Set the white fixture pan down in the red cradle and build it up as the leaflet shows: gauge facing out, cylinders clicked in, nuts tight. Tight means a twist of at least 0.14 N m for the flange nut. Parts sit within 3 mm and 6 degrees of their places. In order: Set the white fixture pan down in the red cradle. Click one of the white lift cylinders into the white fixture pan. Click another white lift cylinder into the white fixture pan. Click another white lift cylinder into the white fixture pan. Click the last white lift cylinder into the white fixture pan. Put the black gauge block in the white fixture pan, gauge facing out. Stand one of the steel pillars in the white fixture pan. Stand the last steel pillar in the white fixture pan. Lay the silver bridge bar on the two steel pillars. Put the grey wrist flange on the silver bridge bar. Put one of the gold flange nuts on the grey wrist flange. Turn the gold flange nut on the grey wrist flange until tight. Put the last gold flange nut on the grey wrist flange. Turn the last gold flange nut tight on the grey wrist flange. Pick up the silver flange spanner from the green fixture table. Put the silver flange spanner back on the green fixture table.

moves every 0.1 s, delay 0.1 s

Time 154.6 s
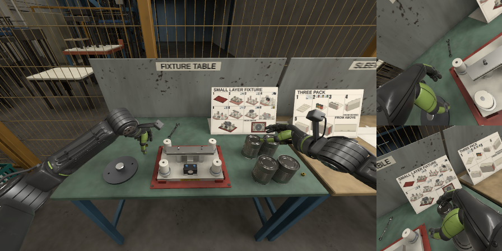C536 R574586354438557554566500575063t515508624i524586625m507586625r490540566l479539560e630568247 L449605359500600499501499400063t515492624i524414626m506414626r490460566l478461560e396583292

L447513495501499500500
L449519495
L451524495
L453529495
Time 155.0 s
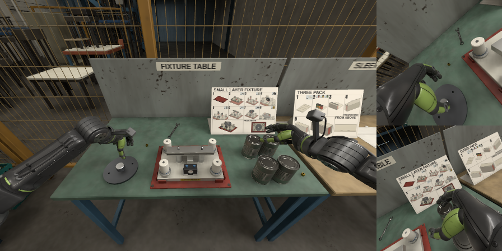C536 R574586354438557554566500575063t515508624i524586625m507586625r490540566l479539560e630568247 L427612357500600500502500400064t515492624i524414626m506414626r490460566l478461560e382583277

L457529496
L465525496501499499500
L475518497
L487509498
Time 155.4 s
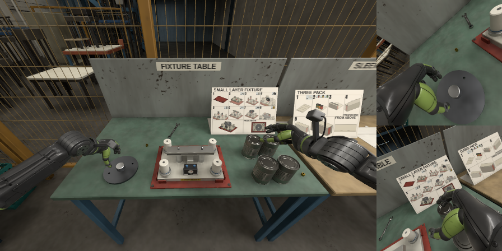C536 R574586354439557554566500575063t515508624i524586625m507586625r490540566l479539560e631569247 L410624356500600500503500400064t515492624i524414626m506414626r490460566l478461560e375582265

L496502499
L500499499
hold
hold
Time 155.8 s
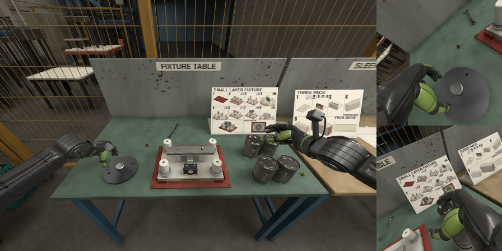C536 R574586354439557554566500575063t515508624i524586625m507586625r490540566l479539560e630569247 L408625356500600501503500400064t515492624i524414626m506414626r490460566l478461560e374582263

hold
hold
L501499499
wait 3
L506507498500501500500
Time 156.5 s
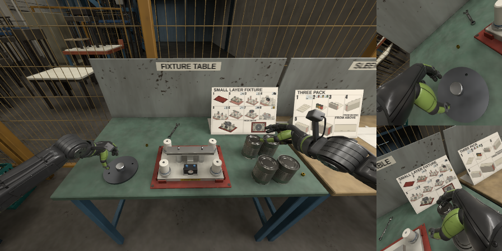C536 R574586354439557554566500575063t515508624i524586625m507586625r490540566l479539560e630569247 L408625356500600501503501400064t515492624i524414626m506414626r490460566l478461560e374582263

L512515498499502501500
L513519498499502501500
L511518498500502500500
L510517498e503505502
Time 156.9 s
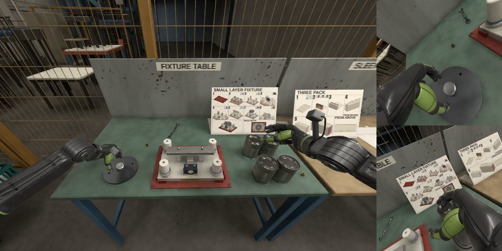C536 R574586354439557554566500575063t515508624i524586625m507586625r490540566l479539560e630569247 L412631356499600499501499400064t515492624i524414626m506414626r490460566l478461560e376585264

L508514499
L504507499
hold
L500499499
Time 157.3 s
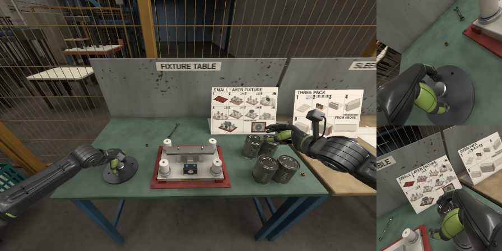C536 R574586354439557554566500575063t515508624i524586625m507586625r490540566l479539560e630569247 L415637355500600500500500400064t515492624i524414626m506414626r490460566l478461560e377587265

Lt500495500i500504500m500505500
hold
Lt500495500i500504500m500505500
Lt500496500i500505500m500505500
Lt500496500i500505500m500505500
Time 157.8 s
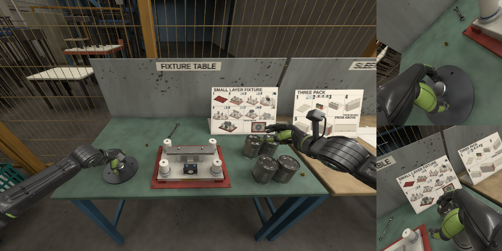C536 R574586354439557555566500575063t515508624i524586625m507586625r490540566l479539560e630569247 L415637355500600500500500400055t515488624i524418626m506418626r490460566l478461560e377587265

Lt500496500i500505500m500505500
Lt500496500i500506500m500506500
Lt500496500i500506500m500505500
Lt500496500i500506500m500506500
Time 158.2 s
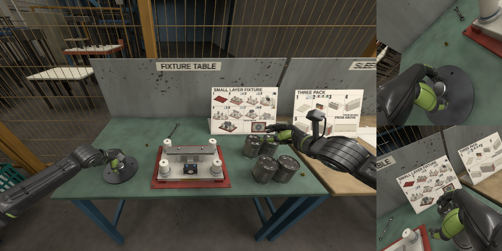C536 R574586354439557555566500575063t515508624i524586625m507586625r490540566l479539560e630569247 L415637355500600500500500400044t515483624i524424626m506425626r490460566l478461560e377587265

Lt500496500i500506500m500501500
Lt500496500i500501500
Lt500496500m500499499
Lt501493499i499506499m500506499
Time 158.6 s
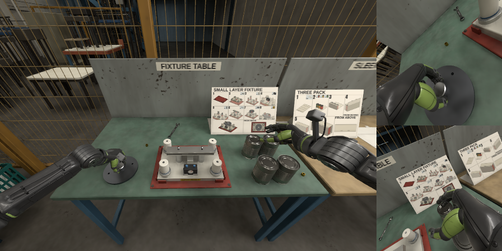C536 R574586354439557554566500575063t515508624i524586625m507586625r490540566l479539560e630568247 L415637356500600500500500400036t515479625i524429626m506427626r490460566l478461560e377587265

Lt502478494i498515496m499514496r500500497l501500498
Lt503472491i498519495m499517494
Li498517495r500500497l501500497
Lt503471490i498518495m500516494r500500497
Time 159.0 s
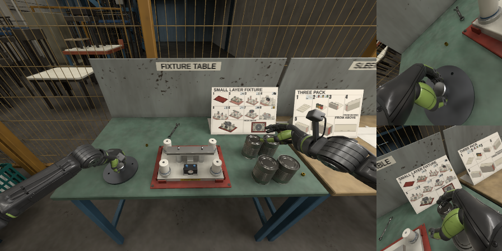C536 R574586354439557554566500575063t515508624i524586625m507586625r490540566l479539560e630568247 L415637355500600500500500400032t515477624i524431625m506429625r490460564l479461558e377587264

Lr500500497l501500497
Lr500500497
hold
Lr500499497l500500498
hold
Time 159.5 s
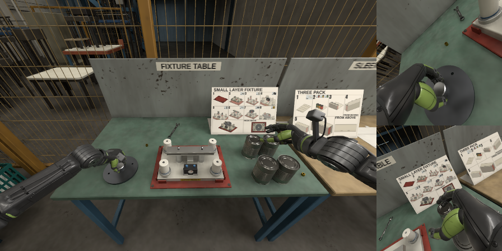C536 R574586354439557554566500575063t515508624i524586625m507586625r490540566l479539560e631568247 L415637355500600500500500400032t515477624i525431626m506429625r490460560l480461555e377587264

hold
Lr499499498l500499498
L500498499
L500492499
L500484499r500498499l500499499
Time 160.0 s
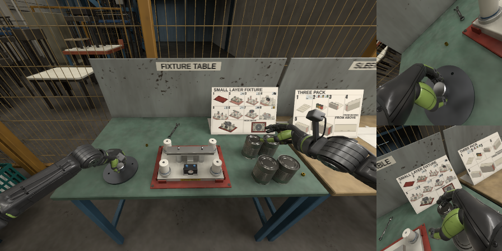C536 R574586354439557554566500575063t515508624i524586625m507586625r490540566l479539560e631568247 L415637355500600500500500400032t515477624i525431626m506429625r490459557l479460552e377587264

L500474500t503467488i496519494m499517494
L500468500t504463486i496521493m499519493
L500470500t505459483i496523492m499521492l500499500
L501477499
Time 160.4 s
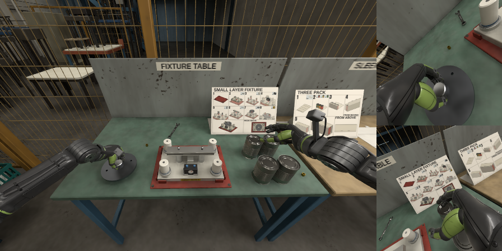C537 R574586354439557554566500575063t515508624i524586625m507586625r490540566l479539560e631568246 L415629355500600500500500400031t515477624i524432626m505430625r490457556l478459551e376584265

L500486499
hold
hold
hold
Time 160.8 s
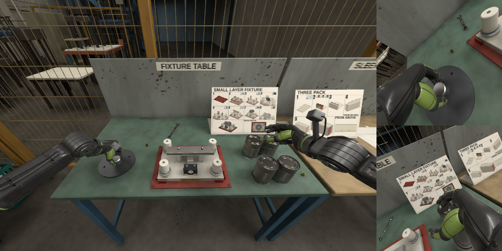C537 R574586354439557554566500575063t515508624i524586625m507586625r490540566l479539560e631568246 L415623355500600500500500400031t515477624i524432626m505430625r490457556l478458551e375582265

L508484500500502500500
L517471501500504500500
L525460502500506500500
L531456502500508501500
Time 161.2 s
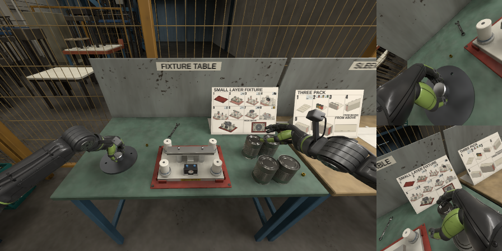C536 R574586354439557554566500575063t515508624i524586625m507586625r490540566l479539560e631568246 L420616356500600499496499400031t515477624i524432626m505430626r490457556l478458551e377581268

L538456503500509501500
L543462503500509500500
L547470503500510500500
L551477503500510500500e527495533
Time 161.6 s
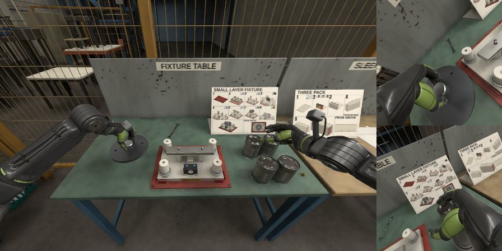C537 R574586354439557555566500575063t515508624i524586625m507586625r490540566l479539560e631568246 L437599357499600500482499402031t515477624i524432626m505430625r490457556l478458551e383579280

L553486504500509500500e529496531
L555492504500509500500t504459483
L554496504500508500500
L554497504500508500500
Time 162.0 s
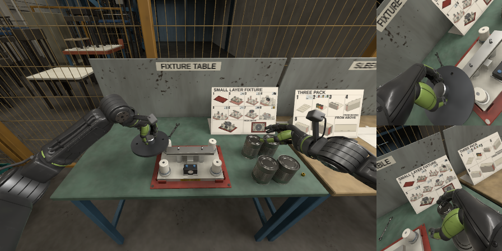C537 R574586354439557554566500575063t515508624i524586625m507586625r490540566l479539560e630568246 L460595360499600499468499405031t515477624i524432625m505430625r490457556l478458551e396578293

L554500504500509500500
L554502504501509500500
L553505503501508500500
L551508503501508500500
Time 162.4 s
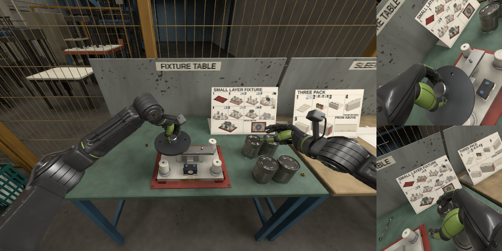C537 R574586354439557554566500575063t515508624i524586625m507586625r490540566l479539560e630568246 L484597362498600499456498410031t515477624i524432625m505430626r490457556l478458551e412579303

L541508503501507500500
L528506502501505500500
L514502500
L503499499
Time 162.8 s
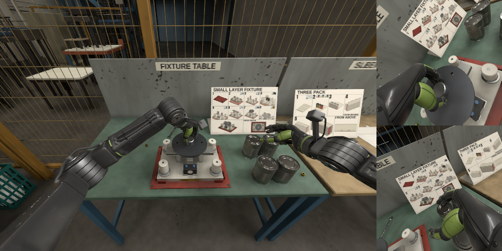C537 R573586353438557554566500575063t515508624i524586625m507586625r490540566l479539560e630568246 L501601363497600499448498415031t515477624i524432625m505430626r490457556l478458551e426580308

L498497499500500499500
Lt503459483m501520492
hold
hold
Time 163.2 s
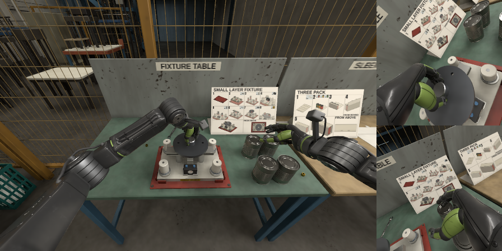C537 R573586354438557554566500575063t515508624i524586625m507586625r490540566l479539560e630568246 L501602364498600499448498415031t514477624i524432625m506430626r490457556l478458551e427580308

L498500497e497500499
L497504496501501499500e495502498
L497505497e496503498
L498505499
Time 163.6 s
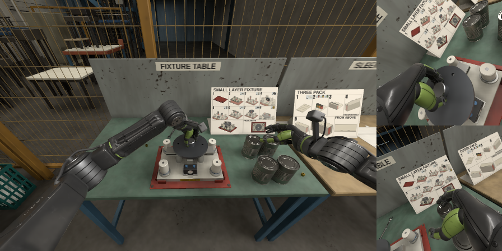C537 R573586354438557554566500575063t515508624i524586625m507586625r490540566l479539560e630568246 L501604363499600500447499415031t513477624i524432625m506430626r490457556l478458551e425581307

L499504499
L499503499t506459482
L499503499
hold
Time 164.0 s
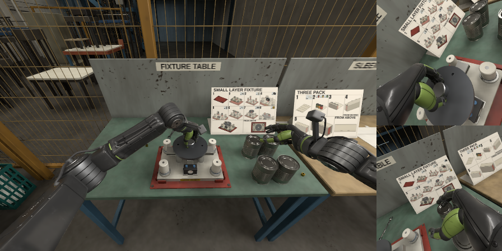C536 R573586354438557555566500575063t515508624i524586625m507586625r490540566l479539560e630568247 L501605364499600501447500415031t512477624i524433625m506430626r490457556l478458551e425582307

L499503499
Lt507459483
hold
L499500498
L499497498
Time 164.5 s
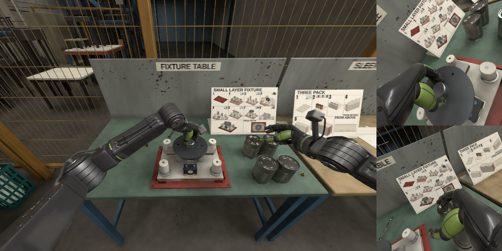C536 R573586354438557555566500575063t515508624i524586625m507586625r490540566l479539560e630569247 L501605364499600501447500415031t513477624i524433625m506430626r490457556l478458551e425582307

L499495499500498500500
L499494499500496500500t508459482
L499493498500495500500
L499494498501495500500
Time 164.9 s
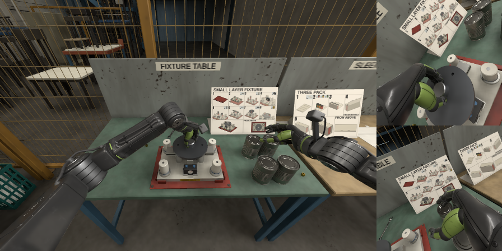C537 R573586354438557554566500575063t515508624i524586625m507586625r490540566l479539560e630568246 L501604363499600500451499413031t514477624i525432625m506430626r490457556l478458551e425581307

L499495499
hold
hold
hold
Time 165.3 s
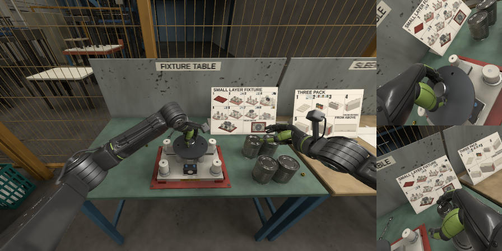C537 R573586354438557554566500575063t515508624i524586625m507586625r490540566l479539560e630568246 L501604363498600500454500411031t515477624i525432626m506430626r490457556l478458551e426581307

hold
L499497498
hold
L498497498
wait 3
L499497499500502500500
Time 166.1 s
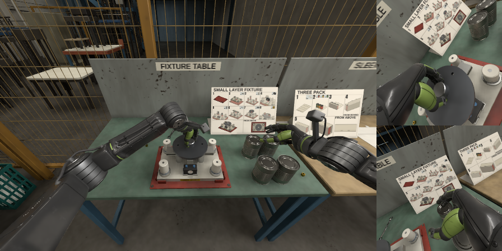C537 R573586354438557554566500575063t515508624i524586625m507586625r490540566l479539560e630568246 L500604363498600500454500411031t515477624i525432626m506430626r490457556l478458551e426581307

L499498499501504501500
L499498499501503501500
L499498498
L499498498
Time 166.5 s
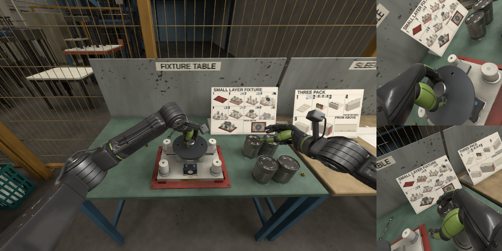C537 R573586354438557554566500575063t515508624i524586625m507586625r490540566l479539560e630568246 L500604363497600501450500413031t515477624i525432626m506430626r490457556l478458551e425581307

L499499499
L499500499
hold
hold
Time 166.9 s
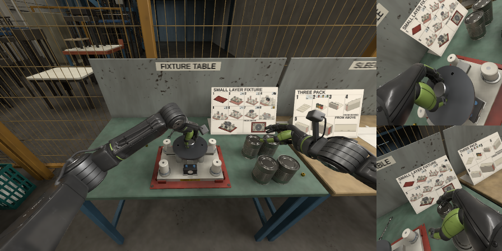C537 R573586354438557554566500575063t515508624i524586625m507586625r490540566l479539560e630568246 L500605363497600501450500413031t515477624i525432626m506430626r490457556l478458551e425582307

L499497499
hold
hold
L499499498500501499500
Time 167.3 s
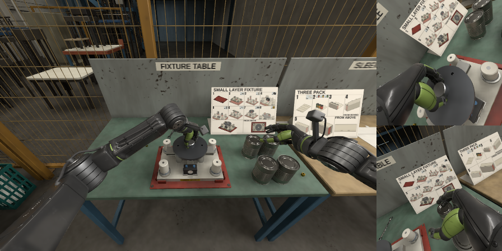C537 R573586354438557554566500575063t515508624i524586625m507586625r490540566l479539560e630568246 L500605363497600501450500413031t515477624i525432626m506430626r490457556l478458551e425582307

L499502498
L499503499
L499504499
L499505498
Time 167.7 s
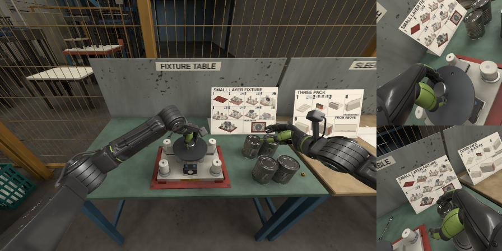C537 R573586354438557554566500575063t515508624i524586625m507586625r490540566l479539560e630568246 L501607363498600501450500414031t515477624i525432626m506430626r490457556l478458551e425583307

L499507498
L499508499
hold
L499507499499500501500
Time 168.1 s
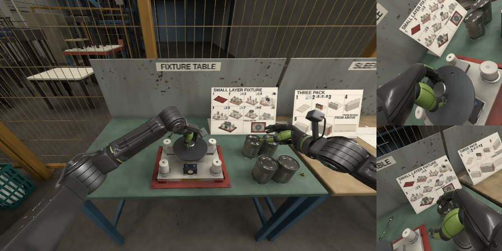C536 R573586354439557555566500575063t515508624i524586625m507586625r490540566l479539560e630569247 L501607364499600502450501414031t515477624i525432625m506430626r490457556l478458551e425583307

hold
hold
L498504498
L498500498
L498498499499501500500
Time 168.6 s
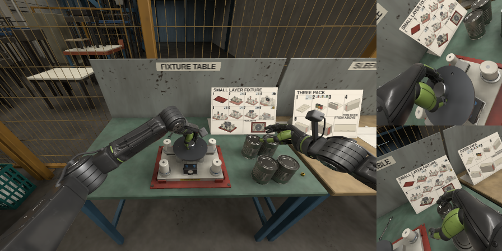C536 R574586354438557555566500575063t515508624i524586625m507586625r490540566l479539560e630569247 L501607364498600502449501414031t515477624i525432625m506430626r490457556l478458551e425583307

L498497499500501500500
L498497498
L498497498500499500500
L499497498500500500500
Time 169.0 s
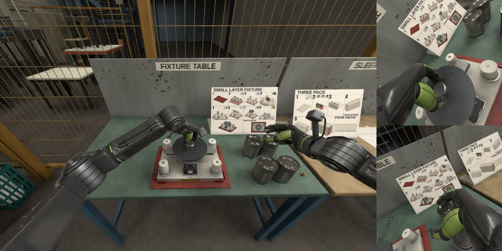C537 R573586354438557554566500575063t515508624i524586625m507586625r490540566l479539560e630568246 L500607363498600501449500414031t515477624i525432626m506430626r490457556l478458551e425583306

L500497498
hold
L500497499
hold
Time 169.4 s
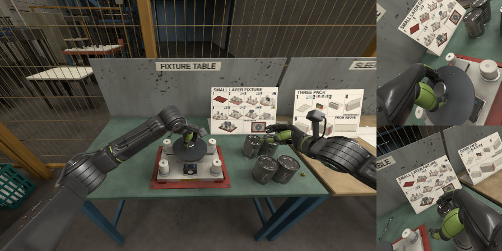C537 R573586354438557554566500575063t515508624i524586625m507586625r490540566l479539560e630568246 L500607363498600501449500414031t515477624i525432626m506430626r490457556l478458551e425583306

hold
hold
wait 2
L499500499
L499502498
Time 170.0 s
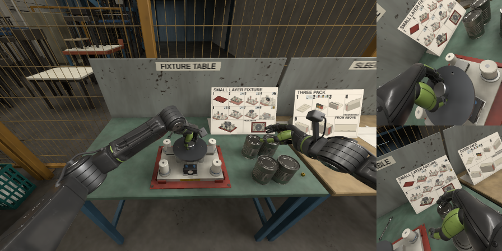C537 R573586354438557554566500575063t515508624i524586625m507586625r490540566l479539560e630568246 L500607363498600501449500414031t515477624i525432626m506430626r490457556l478458551e425583306

L498503498
L499502499
hold
hold
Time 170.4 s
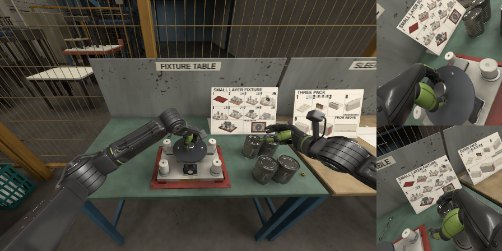C537 R573586354438557554566500575063t515508624i524586625m507586625r490540566l479539560e630568246 L500609363498600501449500414031t515477624i525432626m506430626r490457556l478458551e425584306

hold
L499499499t505468489i497518494m500515494
L499498499t501489498i499506499m500505499
Lt500501500i500499500m500499500
Lt500503500i500497500m500497500
Lt500504500i500495500m500495500
Lt500514499i500484499m500484499r500502504l501502502
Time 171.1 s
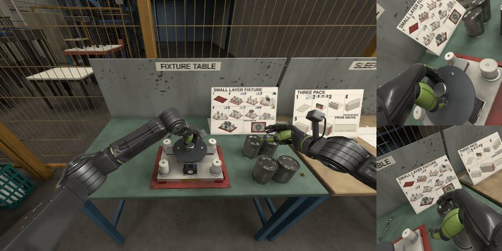C537 R573586354438557554566500575063t515508624i524586625m507586625r490540566l479539560e630568246 L500609363498600501449500414036t515480624i525430626m506428626r490457556l478458551e425584306

Lt500512499i499487499m500488499r500501503l500501503
Lt500507500i499492500m500494500r500502507l501502505
Lt500500501r500500504l500501503
L499497499m500501500r500500504l501502503
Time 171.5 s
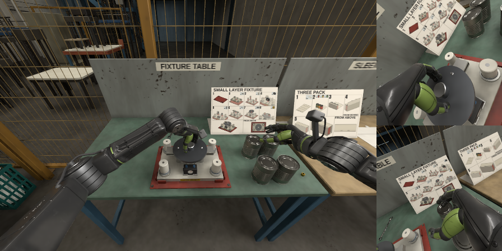C537 R573586354438557554566500575063t515508624i524586625m507586625r490540566l479539560e630568247 L500609363498600501449500414061t515492624i524416625m506415625r490459560l478460554e425584306

L495486501t500498500r500500502l501501503
L490475504r500500502
L488470505500499500500r500500502
L490473504l500500501
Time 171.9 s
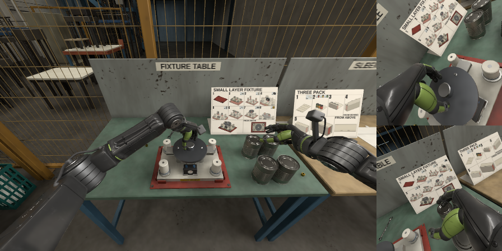C537 R573586354438557554566500575063t515508624i524586625m507586625r490540566l479539560e630568246 L498604364498600501449500414058t515490624i524416626m506417625r490459564l479461558e424581307

L494484502r500501501
L497494500r500501501
hold
L499499499
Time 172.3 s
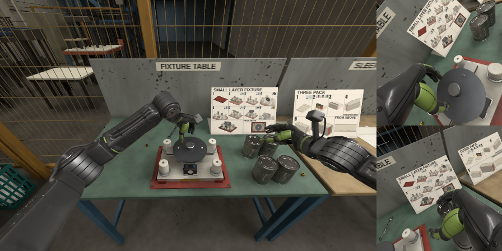C537 R573586354438557554566500575063t515508624i524586625m507586625r490540566l479539560e630568246 L496597366498600501449500414058t515490624i524416626m506416625r490460566l479461559e424578308

hold
hold
hold
L499500499
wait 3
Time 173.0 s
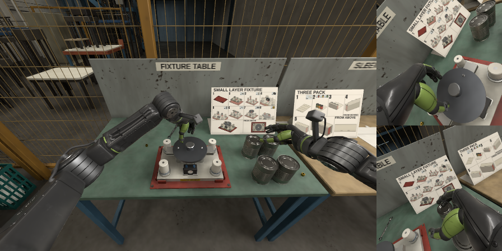C537 R573586354438557554566500575063t515508624i524586625m507586625r490540566l479539560e630568246 L496597366498600501449500414058t515490624i524416626m506416625r490460566l479461559e424578308

Rt500499500i499502500
Rt500495501i497507501m499489498
Rt501488501i495513501m498467480
Rt501484499i494515499m499461461
Rt500486498i494511497m501473459
Ri496506498
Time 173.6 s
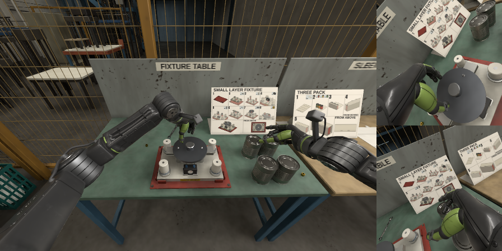C537 R573586354438557554566500575065t515496625i519600626m505553604r490540566l479539560e630568246 L496597366498600501449500414058t515490624i524416626m506416625r490460566l479461559e424578308

Rm501497490
Rm500499494
Rm500500495
R506499498499499498500t500511501i500489501m500501497 L495498498500498498500
